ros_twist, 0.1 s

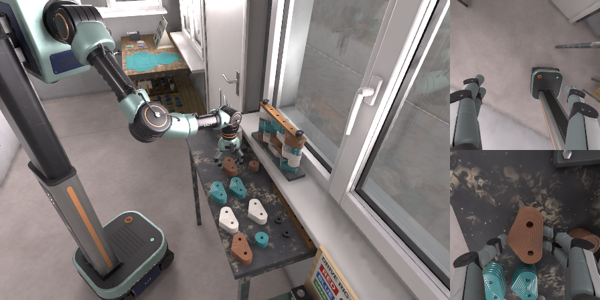R 369 -530 35, 0 0 -100, 82 -57 1, 52, tips 0 -36 145, 12 33 146, -12 33 147. L 424 326 177, 0 0 -100, 0 -100 0, 126, tips 0 75 145, 12 -74 147, -12 -74 147. Base. Camera -295 -1039 782, 61 49 -62, 62 -78 0

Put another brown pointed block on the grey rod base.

right_twist: {linear: {x: 0.019, y: 0.028, z: 0.120}, angular: {x: 0.00, y: 0.00, z: 0.00}}
right_gripper: {position: 0.037}
right_thumb: {thumb_x: 0.000, thumb_y: 0.000, thumb_z: 0.000}
right_index: {index_x: 0.000, index_y: 0.000, index_z: 0.000}
right_middle: {middle_x: 0.000, middle_y: 0.000, middle_z: 0.000}
left_twist: {linear: {x: 0.000, y: 0.000, z: 0.000}, angular: {x: 0.00, y: 0.00, z: 0.00}}
left_gripper: {position: 0.126}
left_thumb: {thumb_x: 0.000, thumb_y: 0.000, thumb_z: 0.000}
left_index: {index_x: 0.000, index_y: 0.000, index_z: 0.000}
left_middle: {middle_x: 0.000, middle_y: 0.000, middle_z: 0.000}
cmd_vel: {linear: {x: 0.000, y: 0.000}, angular: {z: 0.00}}
